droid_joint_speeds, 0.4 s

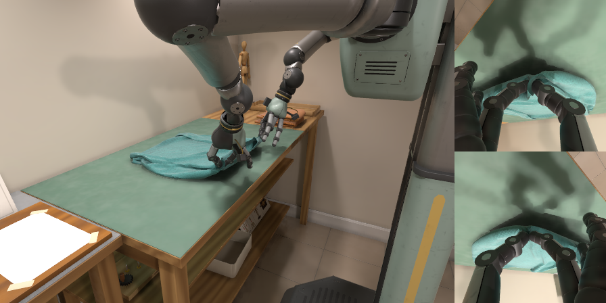R joints 89 56 -118 136 -41 -34 21, 414 -136 879, 35 31 -88, -67 75 0, 0, tips 0 -11 146, 23 78 145, 0 6 148, -23 78 145. L joints 90 63 -119 137 -40 -31 15, 413 171 880, 35 -31 -88, 67 75 1, 0, tips 0 10 145, 23 -78 145, 0 -5 147, -23 -77 146. Torso joints 755. Base. Camera 34 819 1207, 46 -81 -36, -87 -49 -1

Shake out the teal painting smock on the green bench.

[0.00, 0.00, 0.00, 0.00, 0.00, 0.00, 0.00, 1.00, 0.000, 0.000, 0.000, 0.000, 0.000, 0.000, 0.000, 0.000, 0.000, 0.000, 0.000, 0.000, 0.00, 0.00, 0.00, 0.00, 0.00, 0.00, 0.00, 1.00, 0.000, 0.000, 0.000, 0.000, 0.000, 0.000, 0.000, 0.000, 0.000, 0.000, 0.000, 0.000, 0.000, 0.000, 0.000, 0.000]
